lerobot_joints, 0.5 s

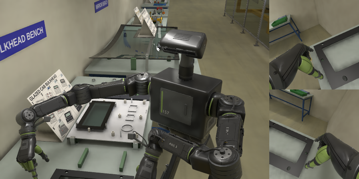R joints 79 48 -71 52 112 -69 -27, 607 -324 120, -18 30 -94, 85 52 0, 65, tips 15 -10 123, 16 98 126, 7 43 74, -10 41 66, -21 39 59. L joints 87 20 -105 125 40 -95 144, 417 10 67, 17 -30 -94, -87 -48 0, 67, tips 15 10 124, 15 -101 125, 6 -43 74, -10 -40 66, -22 -39 60. Torso joints 429. Base. Camera 975 462 846, -71 -56 -43, -62 79 -1
{"right_j1.pos": 78.7, "right_j2.pos": 47.7, "right_j3.pos": -71.4, "right_j4.pos": 52.0, "right_j5.pos": 112.3, "right_j6.pos": -69.3, "right_j7.pos": -27.4, "right_grip.pos": 68, "right_thumb_x.pos": 15.1, "right_thumb_y.pos": -9.6, "right_thumb_z.pos": 123.5, "right_index_x.pos": 15.5, "right_index_y.pos": 98.3, "right_index_z.pos": 126.0, "right_middle_x.pos": 6.6, "right_middle_y.pos": 43.3, "right_middle_z.pos": 73.7, "right_ring_x.pos": -10.1, "right_ring_y.pos": 40.6, "right_ring_z.pos": 66.0, "right_little_x.pos": -21.3, "right_little_y.pos": 38.7, "right_little_z.pos": 59.2, "left_j1.pos": 87.2, "left_j2.pos": 20.4, "left_j3.pos": -104.6, "left_j4.pos": 125.0, "left_j5.pos": 40.3, "left_j6.pos": -94.9, "left_j7.pos": 144.0, "left_grip.pos": 70, "left_thumb_x.pos": 15.0, "left_thumb_y.pos": 9.7, "left_thumb_z.pos": 123.8, "left_index_x.pos": 15.0, "left_index_y.pos": -101.4, "left_index_z.pos": 125.1, "left_middle_x.pos": 6.1, "left_middle_y.pos": -43.3, "left_middle_z.pos": 74.4, "left_ring_x.pos": -9.8, "left_ring_y.pos": -40.4, "left_ring_z.pos": 66.3, "left_little_x.pos": -21.5, "left_little_y.pos": -39.2, "left_little_z.pos": 59.5, "t1.pos": 428.8, "forward.pos": 0.0, "left.pos": 0.0, "turn_left.pos": 0.0}

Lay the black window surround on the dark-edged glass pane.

{"right_j1.pos": 73.4, "right_j2.pos": 45.0, "right_j3.pos": -71.7, "right_j4.pos": 46.0, "right_j5.pos": 114.3, "right_j6.pos": -65.0, "right_j7.pos": -34.3, "right_grip.pos": 68, "right_thumb_x.pos": 15.1, "right_thumb_y.pos": -10.5, "right_thumb_z.pos": 123.8, "right_index_x.pos": 15.4, "right_index_y.pos": 102.6, "right_index_z.pos": 124.4, "right_middle_x.pos": 6.7, "right_middle_y.pos": 43.3, "right_middle_z.pos": 73.8, "right_ring_x.pos": -10.1, "right_ring_y.pos": 40.3, "right_ring_z.pos": 65.3, "right_little_x.pos": -21.1, "right_little_y.pos": 38.6, "right_little_z.pos": 59.2, "left_j1.pos": 87.9, "left_j2.pos": 20.2, "left_j3.pos": -105.7, "left_j4.pos": 125.0, "left_j5.pos": 40.4, "left_j6.pos": -94.3, "left_j7.pos": 144.8, "left_grip.pos": 70, "left_thumb_x.pos": 14.9, "left_thumb_y.pos": 9.9, "left_thumb_z.pos": 124.2, "left_index_x.pos": 15.0, "left_index_y.pos": -103.3, "left_index_z.pos": 125.1, "left_middle_x.pos": 6.1, "left_middle_y.pos": -43.2, "left_middle_z.pos": 74.9, "left_ring_x.pos": -9.8, "left_ring_y.pos": -40.4, "left_ring_z.pos": 66.8, "left_little_x.pos": -21.5, "left_little_y.pos": -39.0, "left_little_z.pos": 60.1, "t1.pos": 427.3, "forward.pos": -0.2, "left.pos": -0.1, "turn_left.pos": 0.0}
